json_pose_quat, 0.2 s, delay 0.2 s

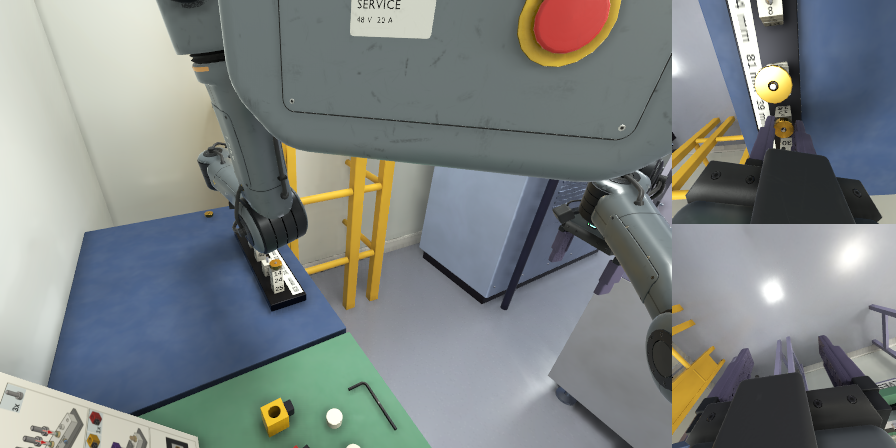R 300 -341 149, 0 0 -100, -87 -50 0, 94. L 363 411 78, 0 0 -100, -43 90 0, 27. Base. Camera -324 13 538, 84 20 -50, 25 -97 3
{"right": {"position": [0.300, -0.341, 0.149], "rotation": [0.001, -0.866, 0.500, 0.000], "gripper": 0.094}, "left": {"position": [0.363, 0.411, 0.078], "rotation": [0.000, -0.222, 0.975, 0.001], "gripper": 0.027}, "base": [0.000, 0.000, 0.000]}

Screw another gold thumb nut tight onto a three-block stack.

{"left": {"rotation": [0.000, -0.218, 0.976, 0.001], "gripper": 0.042}}
